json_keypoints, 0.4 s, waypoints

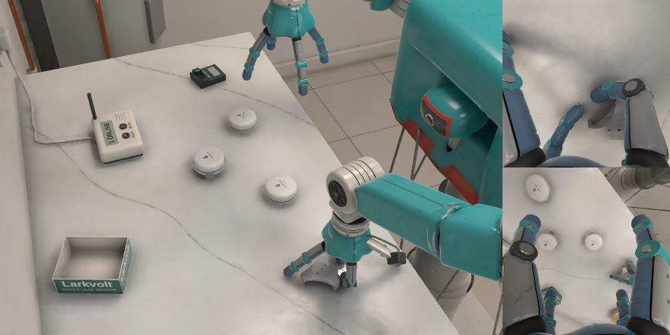R 401 -121 252, 0 0 -100, 0 100 0, 126, tips 0 -73 123, 72 0 123, 0 72 123, -72 0 123. L 397 150 1, -1 0 -100, 25 97 0, 18, tips 0 16 111, 95 0 109, 0 -15 111, -95 0 109. Camera 741 640 811, -24 -67 -70, -94 34 0
{"right": {"points": [401.1, -121.2, 371.5, 400.8, -194.2, 251.5, 400.7, -48.1, 251.6], "thumb": [0.0, -72.5, 123.2], "index": [72.4, 0.0, 123.3], "middle": [0.0, 72.4, 123.3], "ring": [-72.4, 0.0, 123.3]}, "left": {"points": [398.7, 149.6, 120.7, 402.0, 168.1, 0.7, 392.7, 131.7, 0.7], "thumb": [0.0, 15.8, 111.2], "index": [95.2, 0.0, 109.2], "middle": [0.0, -15.1, 111.2], "ring": [-95.1, 0.0, 109.4]}}

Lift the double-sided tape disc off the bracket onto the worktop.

{"right": {"points": [401.0, -121.2, 371.5, 400.9, -194.2, 251.5, 400.8, -48.1, 251.5]}, "left": {"points": [398.0, 148.3, 121.2, 402.4, 170.9, 1.2, 391.0, 126.1, 1.2], "thumb": [0.0, 19.9, 111.3], "index": [96.1, 0.0, 108.4], "middle": [0.0, -20.2, 111.3], "ring": [-96.8, 0.0, 107.3]}}
